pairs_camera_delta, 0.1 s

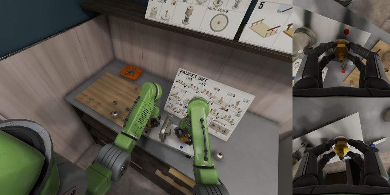R 204 206 746, 0 66 75, 72 52 -46, 32, tips 18 -24 147, 18 24 146, -18 24 146, -18 -24 147. L 20 141 803, 0 66 75, -99 -12 10, 32, tips 19 25 146, 18 -24 146, -18 -24 146, -18 24 147. Base. Head 20 49. Camera 1600, 0 -66 -75

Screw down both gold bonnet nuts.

R: position x=+0 y=+0 z=+0 rotation rx=-0.1 ry=+0.3 rz=+0.3 grip=-9 thumb thumb_x=+0 thumb_y=+4 thumb_z=+0 index index_x=+0 index_y=-5 index_z=+0 middle middle_x=+0 middle_y=-4 middle_z=+0 ring ring_x=+0 ring_y=+5 ring_z=+0 | L: position x=+0 y=+0 z=+0 rotation rx=-0.1 ry=+0.7 rz=+0.8 grip=-8 thumb thumb_x=+0 thumb_y=-4 thumb_z=+0 index index_x=+0 index_y=+5 index_z=+0 middle middle_x=+0 middle_y=+4 middle_z=+0 ring ring_x=+0 ring_y=-4 ring_z=+0 | base forward=+0 left=+0 turn_left=+0.0
